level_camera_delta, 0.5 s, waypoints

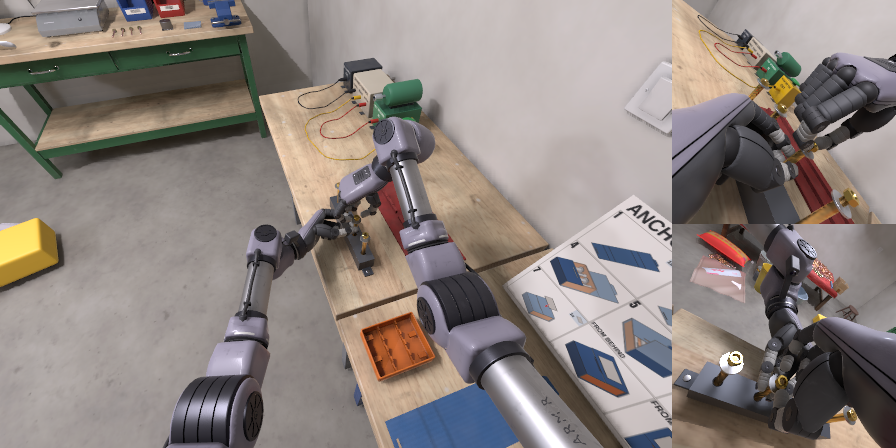R 47 557 460, 0 100 0, -99 0 -16, 11, tips 15 28 108, 23 65 110, 5 44 74, -11 40 66, -27 38 59. L 42 586 457, 99 16 2, 2 0 -100, 5, tips 15 -36 124, 21 -56 124, 5 -56 125, -12 -43 56, -28 -41 51. Base. Head -16 52. Camera 1457, 0 78 62, 100 0 0

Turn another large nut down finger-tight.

R501500499500501500494t500504500i500495500m500500500r500500499l500501500 L500500499500500500495t503483494i500506498m500511495r500500500l500500500 B500500500
